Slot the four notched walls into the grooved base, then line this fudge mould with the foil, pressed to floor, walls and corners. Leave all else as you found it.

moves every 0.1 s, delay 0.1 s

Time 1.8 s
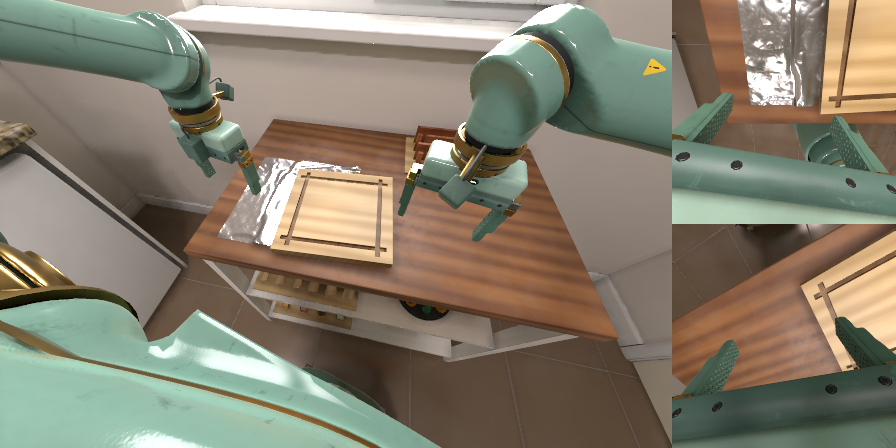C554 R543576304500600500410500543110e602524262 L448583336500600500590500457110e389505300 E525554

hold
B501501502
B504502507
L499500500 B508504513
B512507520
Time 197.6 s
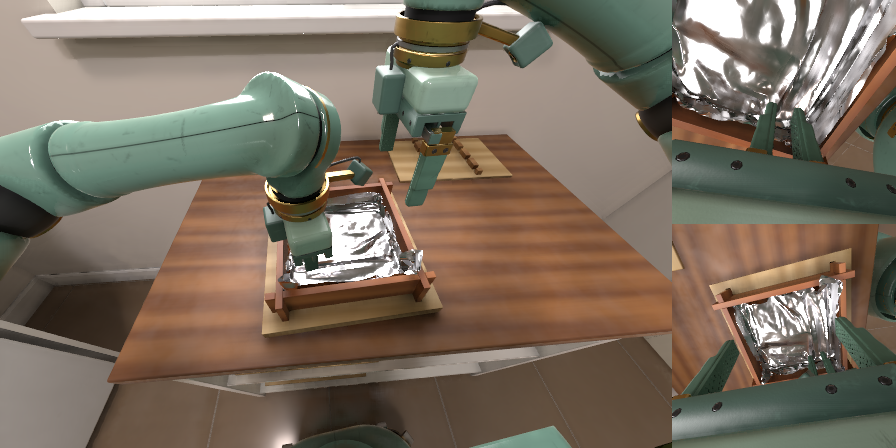C550 R522549314500600500513500401110e589520305 L490580297500600500529500404018e420535289 E490550

L501494511501481500500
L500496510501481500500
L500498509500481499500
L499500509500482499500
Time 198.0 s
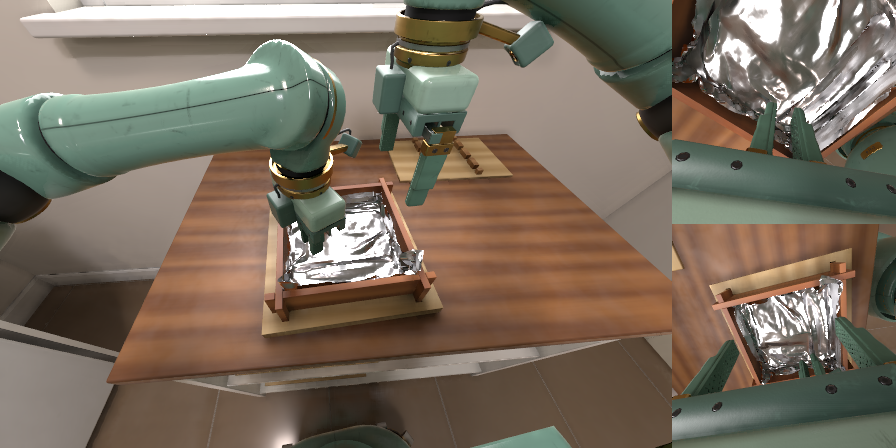C550 R522548313500600500513500401110e589520305 L491576303500600501559501419018e421530289 E490550

L499500510500481500500
L500499510500481500500
L500500510501481500500
L499500509501481500500
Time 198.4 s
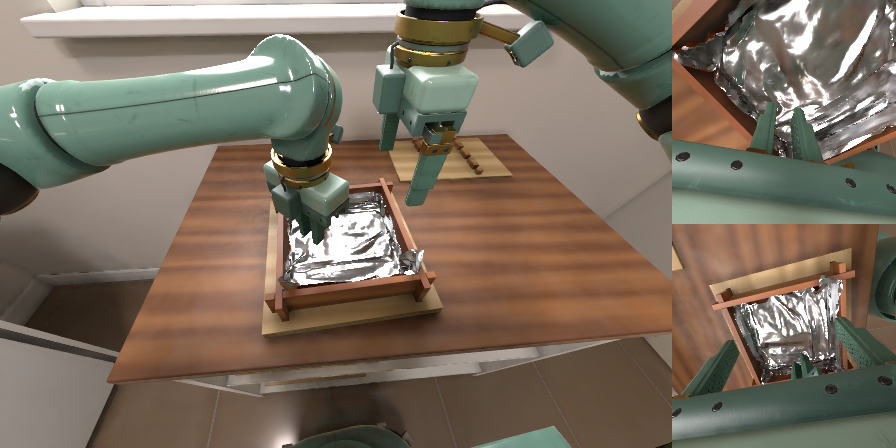C550 R522548313500600500513500401110e589520305 L491576308500600500579500439018e421527289 E490550

L498500509500482500500e501498500
L498500509500482500500
L498501509500481500500
L498501509501481500500
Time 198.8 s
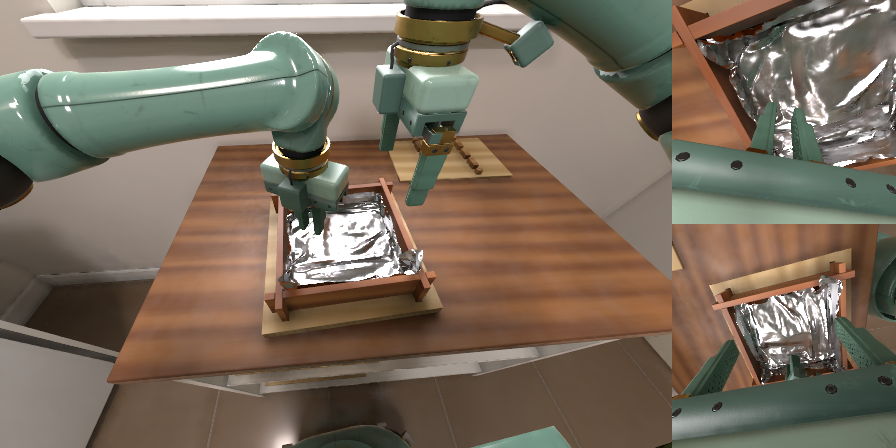C550 R522548313500600500513500401110e589520305 L490577312500600500593500464018e422525289 E490550

L498501509500481500500
L498503509500482500500
L497507511501483500500
L494511515501484500500
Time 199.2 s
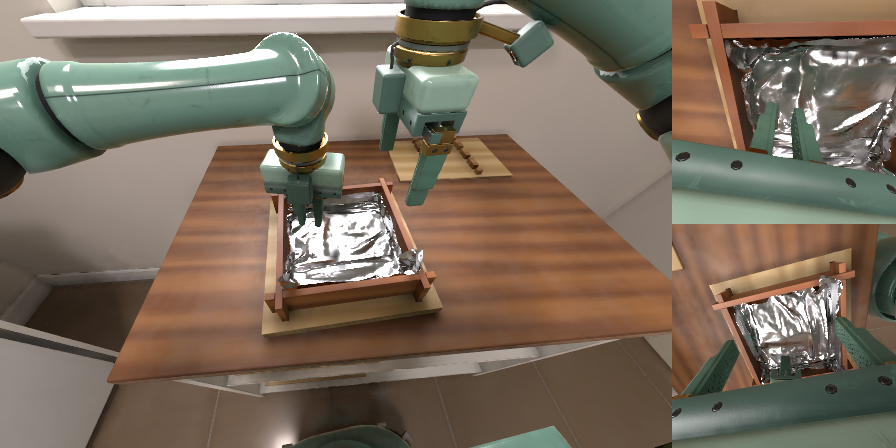C550 R522548313500600500513500401110e589520305 L490578316499600500600501492018e423523289 E490550

L492513516500487499500
L491514514500491500500
L491511511500495500500
L491506509
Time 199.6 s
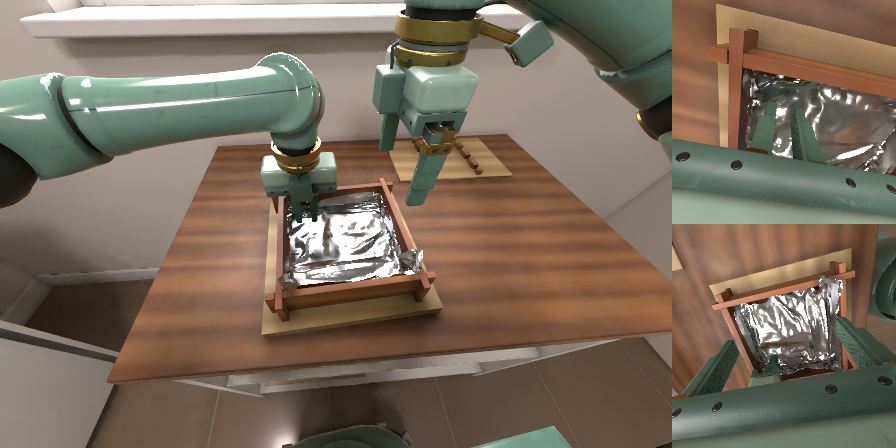C550 R522548313500600500513500401110e589520305 L487584323499600500599501511018e423526289 E490550

L493503510
L496501510501500500500
L497500510
L498499509
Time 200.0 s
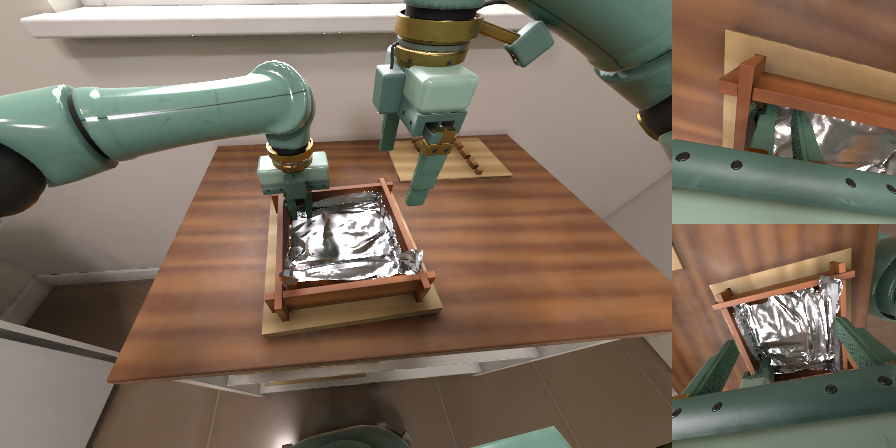C550 R522548313500600500513500401110e589520305 L484586327500600500599500513018e422528289 E490550

L503498500
L507495491
L508490487
L507485488
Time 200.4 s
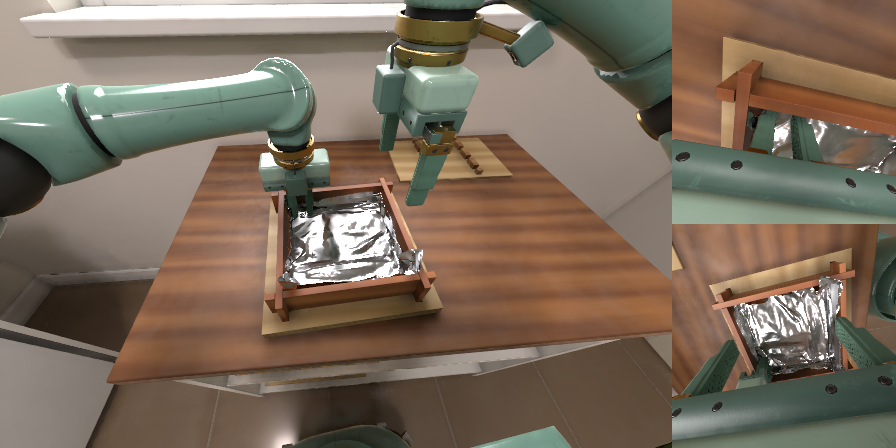C550 R522548313500600500513500401110e589520305 L485585328500600500599500513018e423527289 E490550

L505475491
L503465491500500500540e501479496
L500459486500501500540e496476493
L497458479499502500540
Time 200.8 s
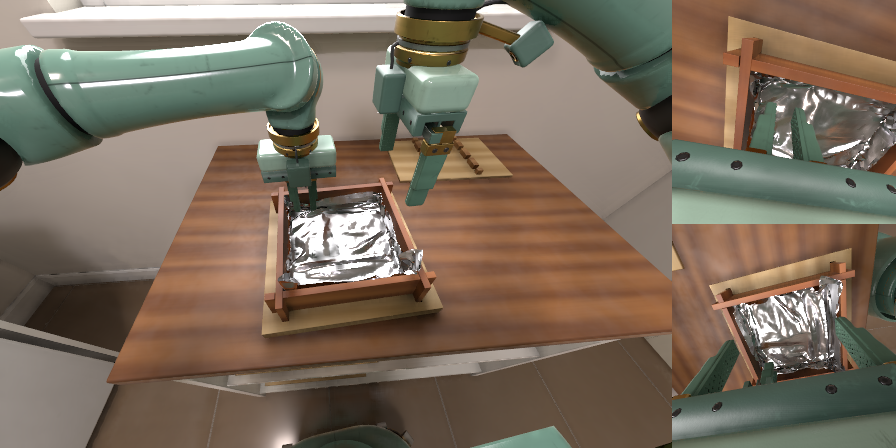C550 R522548313500600500513500401110e589520305 L487577324500600501599500513018e423520288 E490550

L495463470499504500540
L492469464500506500538
L491472462500507500500
L492473462499506500500
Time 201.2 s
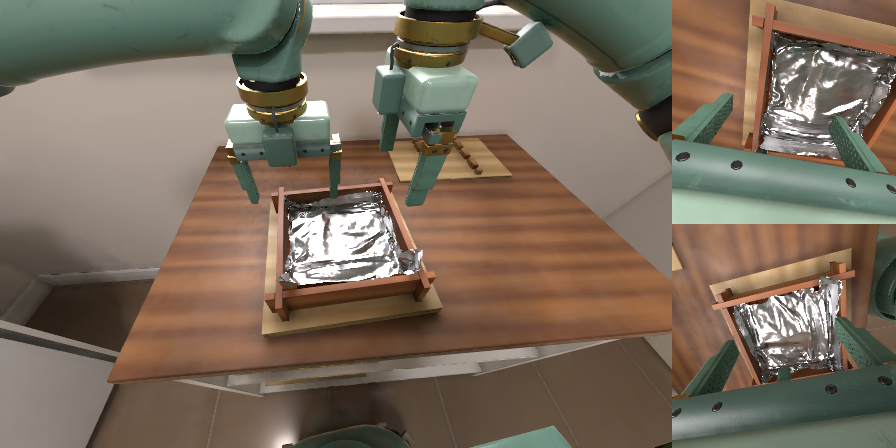C550 R522549314500600500513500401110e589520305 L485560314500600501600500509109e418509283 E490550

L493477468499505501500
L495483476499504501500
L498491486
hold
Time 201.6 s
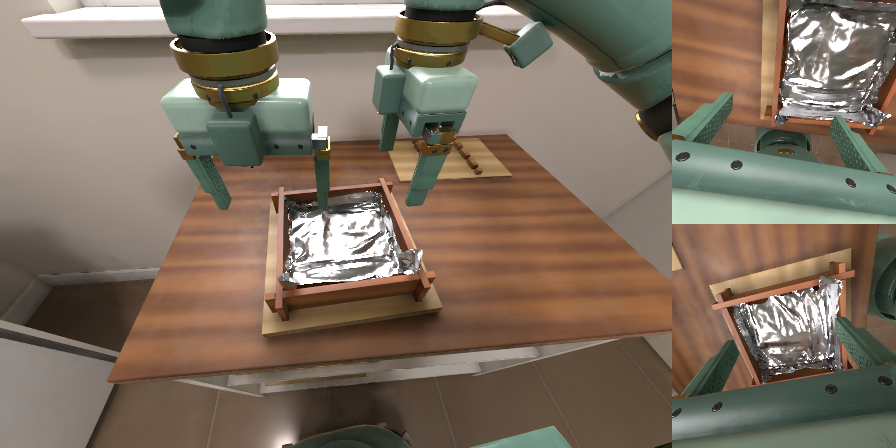C550 R522549314500600500513500401110e589520305 L482549299500600501600500499110e413501277 E490550

hold
hold
R500504500500500500460 L501504503500508500460
R499508501500500500460 L502509506500516500460e501517510
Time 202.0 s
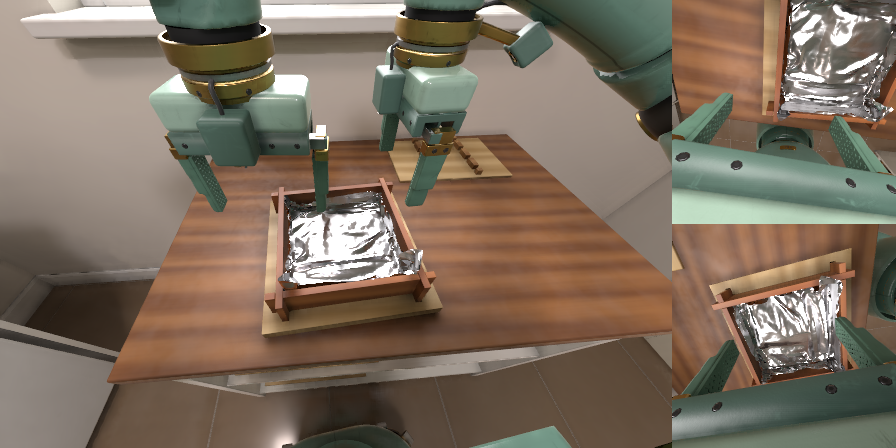C550 R522549314500600500513500401110e589520305 L481549298499600501600501499110e413500276 E490550

R498511502500500500460 L503512507500519500460e502521512
R498511502500500500470 L503511507500519500470
R498511501 L502510507500519500500
R499510501 L502509506500519500500
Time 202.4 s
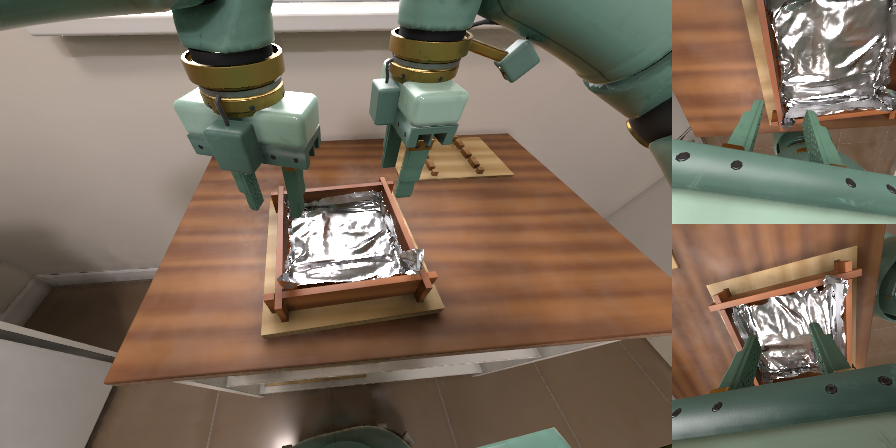C550 R522552314500600499513499401041e589522305 L483552300500600500596500473040e414507280 E490550

R499511501 L502511506500519500500
R499511503 L502511507500519500500
R499511502 L502510507500519500500
R498510501 L502510507500518500500
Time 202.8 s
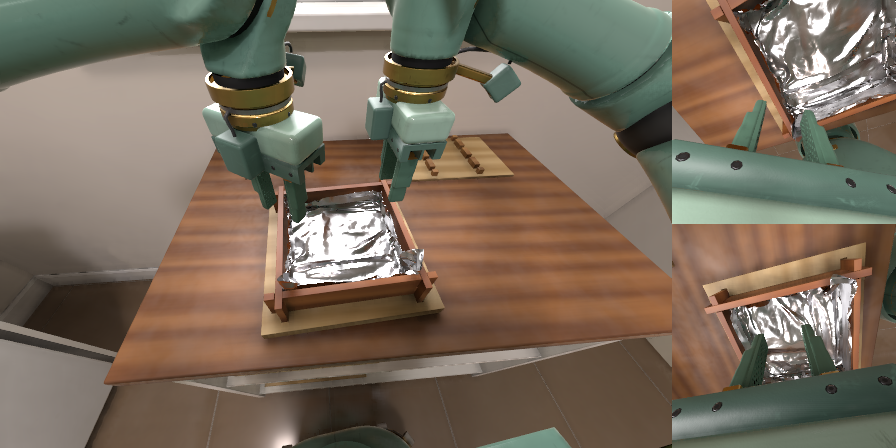C550 R521557315500600500513500401039e589525306 L483557303500600500584500447040e415514284 E490550

R498509501 L502510507500519500500e504521506
R498509501 L501511507501519500500e505522506
R498510500 L502511506501519500500
R498511501 L502511506500518500500
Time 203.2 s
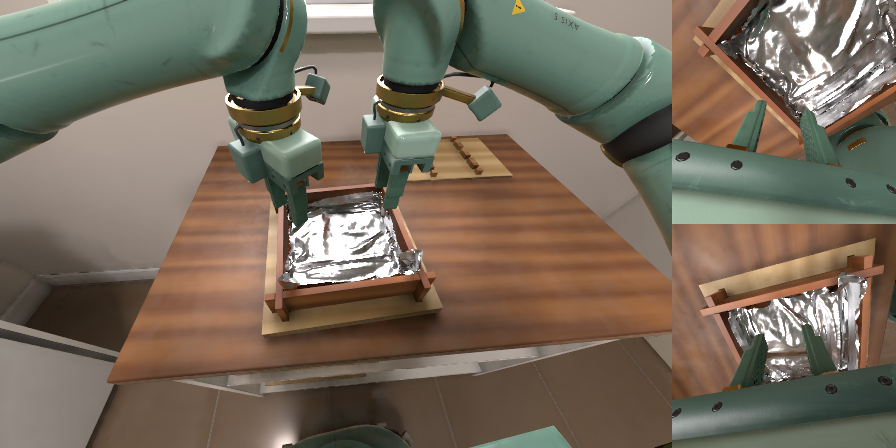C550 R520562316500600500513500401039e589529307 L484562307500600500566500425040e416523287 E490550

R498510502 L503510507500518500500
R498510501 L503510506500519500500
R498511501 L502510506500519500500
R498511501 L502510506501519500500
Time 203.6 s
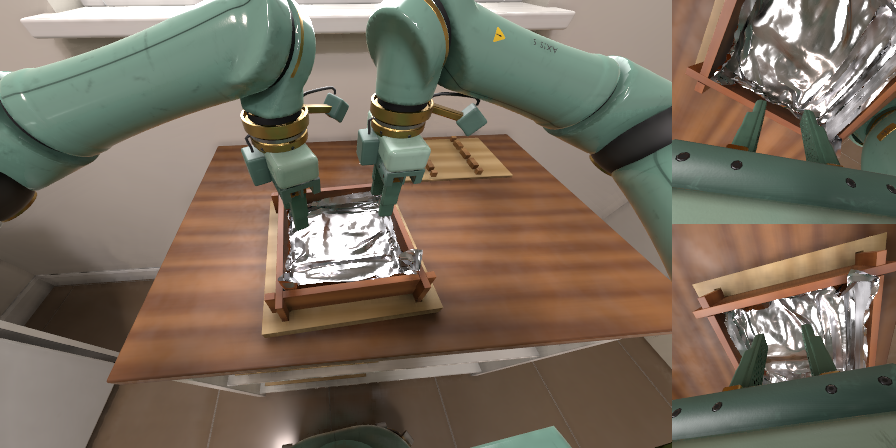C550 R520567317500600499513499401039e588532307 L485567310500600500545500411040e419531289 E490550

R499510501 L502511505501518500500e506521502
R499512501 L502513504500516500500
R498520501 L502521503500510500500
R498529500e501523500 L501529503
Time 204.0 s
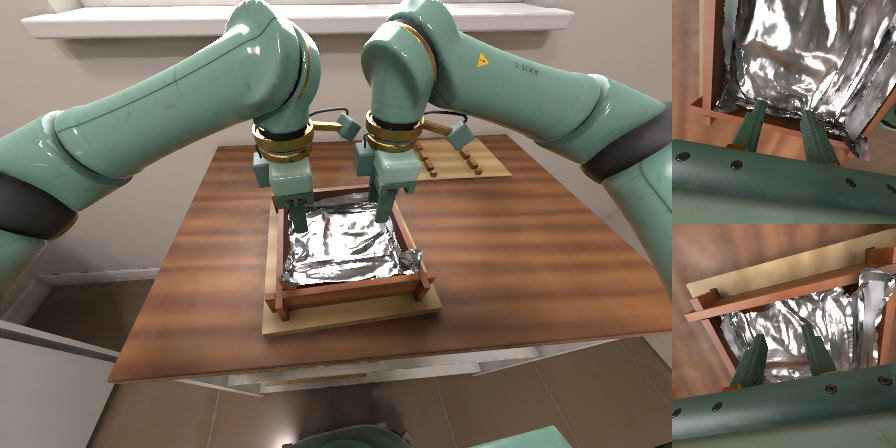C550 R519573318500600500513500401039e588536307 L486573313500600500516500401040e421539290 E490550

R500529499 L500529501
R503523499 L498523499
R506514500 L494514497
R509507501 L491507497
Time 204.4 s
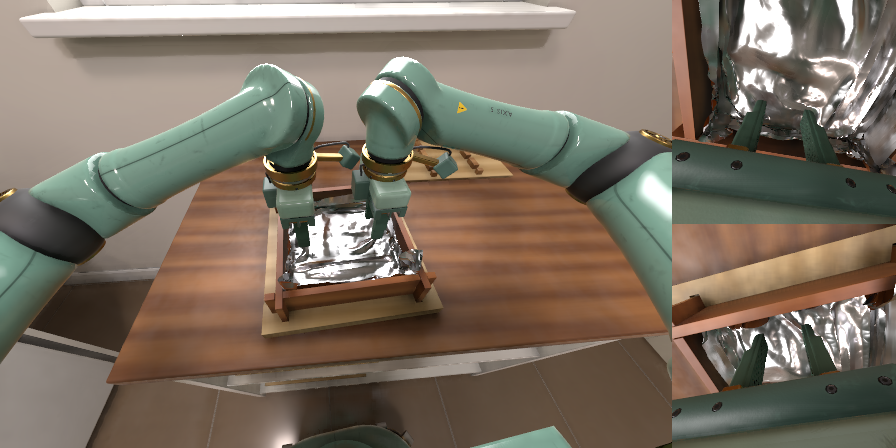C550 R519584318500600499513499401039e589544307 L486584313500600500513500401040e421549288 E490550

R511501501 L489500497
R512496501 L489495497
R509493501 L492492498e494498498
R503492500 L497492500e499497500
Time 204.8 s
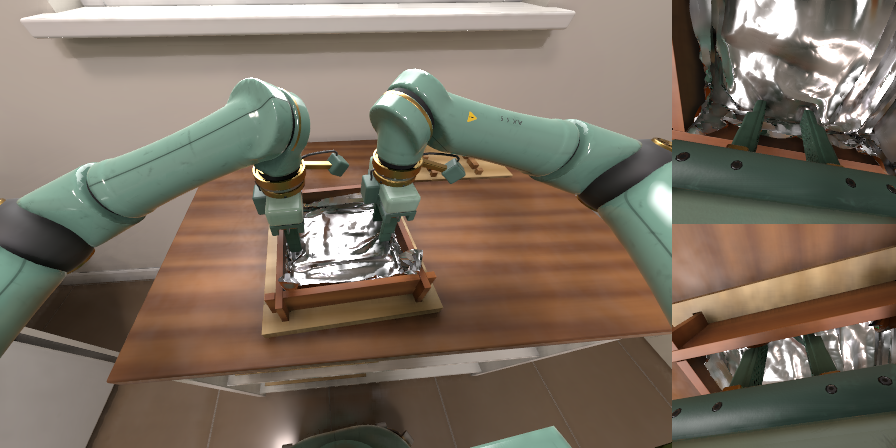C550 R523586318500600500513500401039e593544305 L481585312500600500513500401040e417550287 E490550

R494492498 L506492501
R486491497 L513491501
R488482497 L512483501
R494471497500500500540 L506472500500500500540
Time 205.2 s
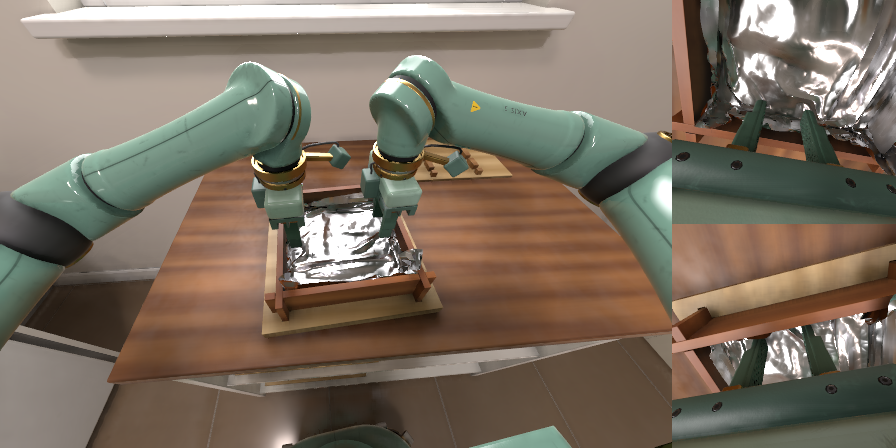C550 R521582318500600500513500401039e591542306 L483582313500600500513500401040e419548288 E490550

R500459496500500501540 L501460497500500500540
R504450495500500500540 L497452495500500500540
R507447493500500500532 L494448491500500500530
R508450491 L494450488
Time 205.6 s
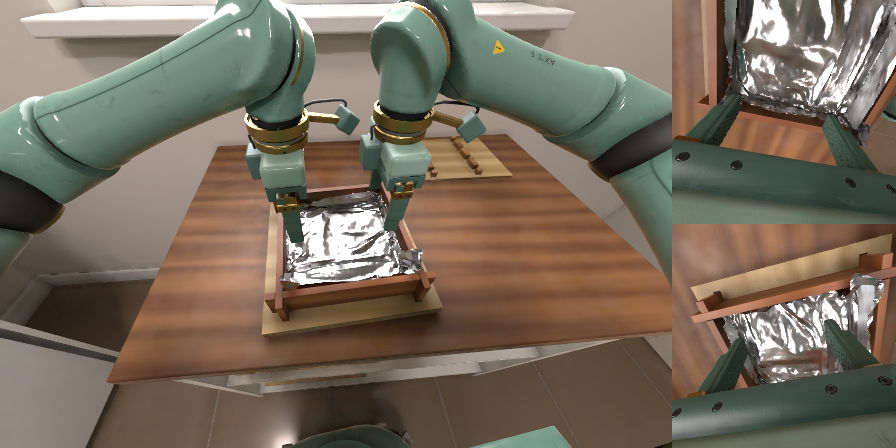C550 R521566317500600500513500401087e589532306 L484566312500600500513500401097e419533289 E490550

R508459491 L495457489e494454488
R507469493 L496467492
R504483497 L497482495
R501494499 L499494498
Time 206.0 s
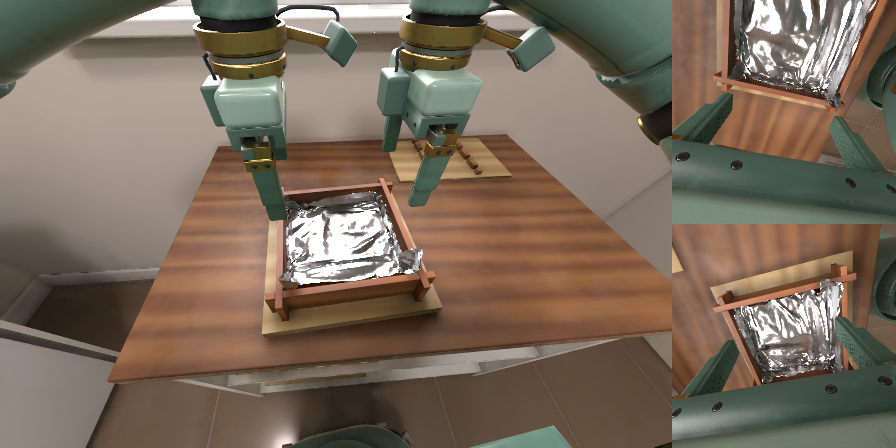C550 R524548314499600500513500401110e591520304 L482548308500600500513500401110e417514285 E490550

hold
hold
R515498502 L485498497
R532498505 L467498495
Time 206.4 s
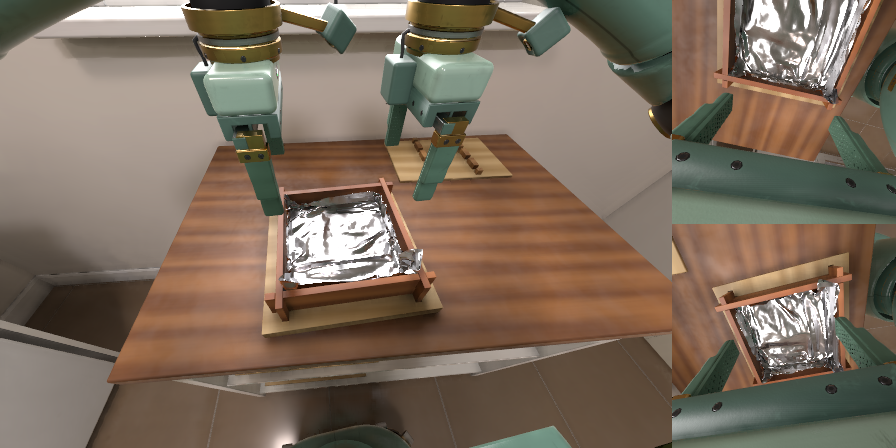C550 R524546313500600499513500401110e591519304 L482546308500600500513500401110e417513284 E490550

R544497506 L456497493
R548497506 L452497493e459496475
R544497504 L457496494
R533497502 L467496495
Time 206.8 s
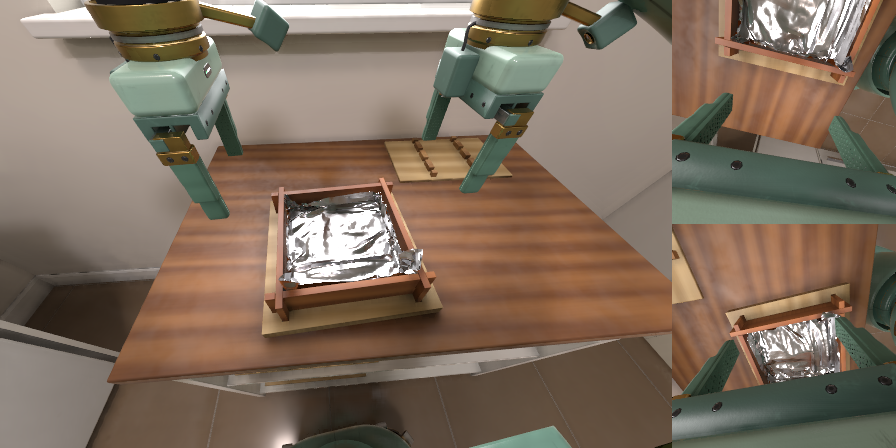C550 R541546316499600500513500401110e605519296 L464545306501600500513500401110e402512277 E490550

R518499501 L481498497
hold
hold
hold
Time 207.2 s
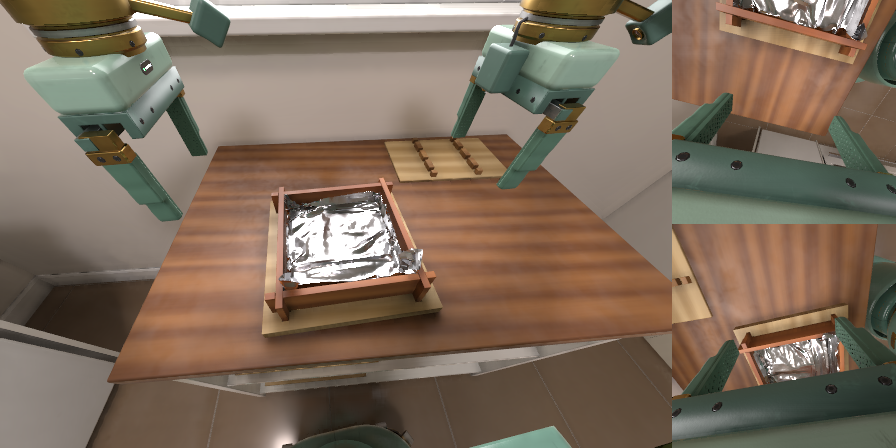C550 R550545317499600500513500401110e612519290 L455545305500600500513500401110e395512272 E490550

hold
hold
hold
hold
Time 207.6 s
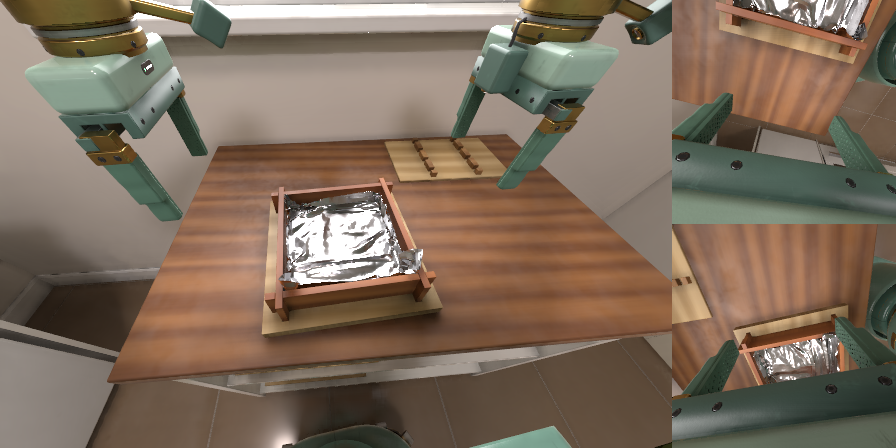C550 R550545317500600500513500401110e612519290 L455545305500600500513500401110e395512272 E490550

hold
hold
hold
hold
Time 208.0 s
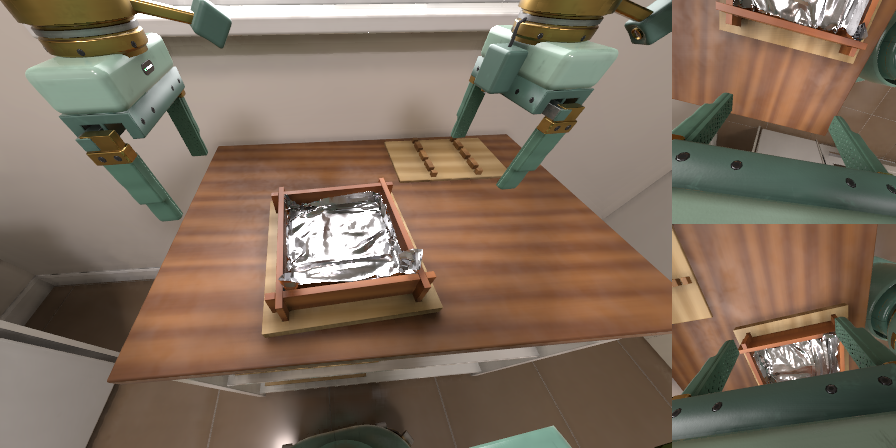C550 R550545317500600500513500401110e612519290 L455545305500600500513500401110e395512272 E490550

done
